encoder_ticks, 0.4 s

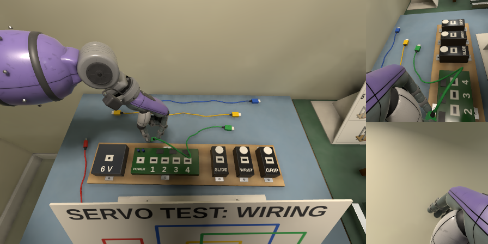R joints 83 41 29 95 67 -88 8, 504 -416 1408, 71 52 -48, 63 -15 76, 96, tips 15 -12 123, 21 106 124, 4 106 125, -13 107 122. L joints 101 50 -98 119 90 -57 11, 342 82 925, -40 11 -91, -43 85 29, 6, tips 15 -32 124, 15 -61 126, 7 -45 63, -10 -43 56. Torso joints 467. Base. Head 0 59. Camera 137 0 1339, 52 0 -86, 0 -100 0
2997,2513,2375,3133,2806,1052,2138,96,15,-12,123,21,106,124,4,106,125,-13,107,122,3198,2620,929,3406,3068,1400,2170,6,15,-32,124,15,-61,126,7,-45,63,-10,-43,56,467,0,0,2048,2048,2718

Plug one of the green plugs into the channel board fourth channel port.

2995,2512,2376,3134,2806,1052,2138,96,15,-12,123,21,106,124,4,106,125,-13,107,122,3124,2522,968,3276,3282,1396,1947,0,16,-40,122,17,-53,124,7,-44,64,-10,-42,57,467,0,0,2048,2048,2718
